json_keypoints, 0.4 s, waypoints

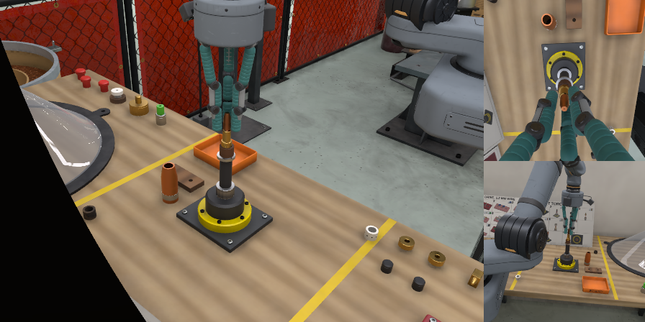R 403 410 211, -1 0 -100, 50 -87 -1, 19. Base. Camera 55 963 558, 42 -73 -55, -85 -52 4
{"arm": {"points": [404.5, 409.8, 330.9, 393.5, 427.2, 211.0, 413.1, 393.1, 210.7]}, "base": [0.0, 0.0, 0.000]}

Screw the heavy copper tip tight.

{"arm": {"points": [404.1, 410.4, 330.7, 398.0, 419.5, 210.8, 408.2, 401.9, 210.6]}, "base": [-0.2, 0.0, 0.000]}
